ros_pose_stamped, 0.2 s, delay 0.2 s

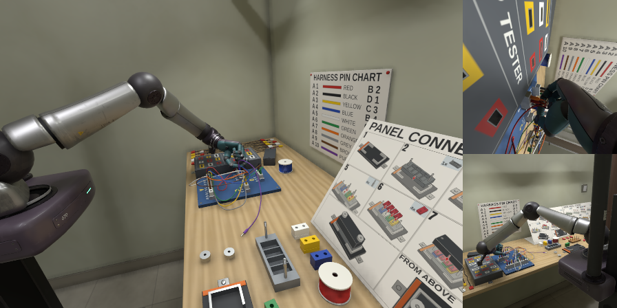R 611 261 55, 0 -82 -57, 100 0 1, 0, tips 16 39 106, 19 54 109, 6 45 63, -10 43 55, -22 42 50. Base. Camera 482 -495 405, 13 93 -35, 98 -18 -12
pose: {position: {x: 0.6105, y: 0.2613, z: 0.0553}, orientation: {x: 0.628, y: 0.626, z: -0.325, w: 0.328}}
gripper: {position: 0.0000}
thumb: {thumb_x: 0.0157, thumb_y: 0.0387, thumb_z: 0.1057}
index: {index_x: 0.0186, index_y: 0.0543, index_z: 0.1093}
middle: {middle_x: 0.0064, middle_y: 0.0452, middle_z: 0.0627}
ring: {ring_x: -0.0100, ring_y: 0.0434, ring_z: 0.0555}
little: {little_x: -0.0219, little_y: 0.0416, little_z: 0.0504}
base: {forward: 0.0000, left: 0.0000, turn_left: 0.000}

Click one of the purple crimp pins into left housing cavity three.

pose: {position: {x: 0.6099, y: 0.2593, z: 0.0567}, orientation: {x: 0.627, y: 0.628, z: -0.326, w: 0.326}}
thumb: {thumb_x: 0.0199, thumb_y: 0.0558, thumb_z: 0.0943}
index: {index_x: 0.0229, index_y: 0.0358, index_z: 0.0952}
middle: {middle_x: 0.0063, middle_y: 0.0452, middle_z: 0.0628}
ring: {ring_x: -0.0101, ring_y: 0.0437, ring_z: 0.0554}
little: {little_x: -0.0215, little_y: 0.0416, little_z: 0.0504}
base: {forward: -0.0001, left: 0.0000, turn_left: 0.000}
